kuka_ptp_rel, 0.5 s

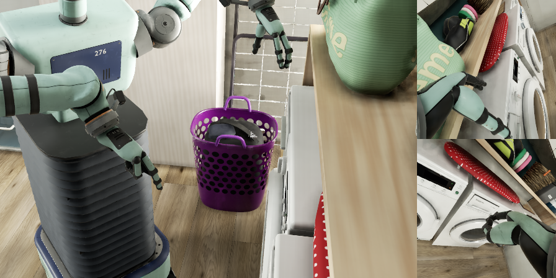R joints 111 65 -83 123 -141 80 -119, 533 -80 918, 5 8 -100, 98 19 6, 0, tips 28 65 79, 24 92 102, 4 34 54. L joints 50 131 -16 125 127 -64 56, 450 336 1037, 0 0 -100, -100 0 0, 81, tips 13 10 103, 18 -89 104, 3 -90 105. Torso joints 130. Camera 1178 -382 1491, -66 49 -56, 59 81 0

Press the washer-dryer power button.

R: PTP_REL {A1 -15.78, A2 -0.90, A3 4.46, A4 -7.43, A5 -1.56, A6 -30.76, A7 -2.47}
